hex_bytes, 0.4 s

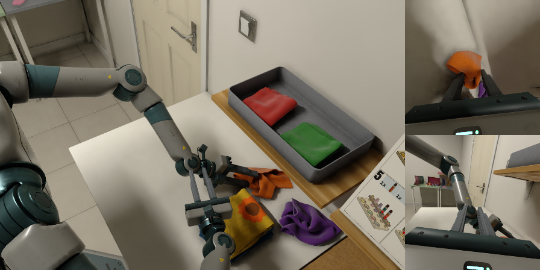R -12 891 676, -22 4 98, 98 1 22, 30. L 178 1070 788, 87 47 12, 47 -88 6, 52. Base. Camera 1115, 0 73 69, 100 0 0

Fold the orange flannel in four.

800800800800800800C437ED8528387EA7FB7F7981800800800
